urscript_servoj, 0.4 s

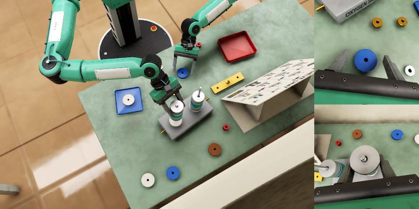R joints 87 35 -80 93 -124 70 -129, 761 -138 204, 66 12 -75, 18 -98 0, 53. L joints 76 40 -96 120 -139 51 -129, 558 34 36, 48 -47 -74, -70 -72 -1, 78. Torso joints 508. Base. Camera 1042 -342 1155, -33 15 -93, 51 86 -5
servoj([1.5116, 0.6077, -1.3988, 1.6277, -2.1687, 1.2257, -2.2496]) # right
rq_move(133) # right
servoj([1.3266, 0.6932, -1.6818, 2.0862, -2.4293, 0.8910, -2.2581]) # left
rq_move(73) # left
set_torso([0.508])
set_base([0.000, 0.000, 0.0000])

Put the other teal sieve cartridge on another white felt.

servoj([1.4978, 0.6086, -1.4050, 1.6308, -2.1841, 1.2144, -2.2405]) # right
rq_move(156) # right
set_base([0.000, 0.000, 0.0001])
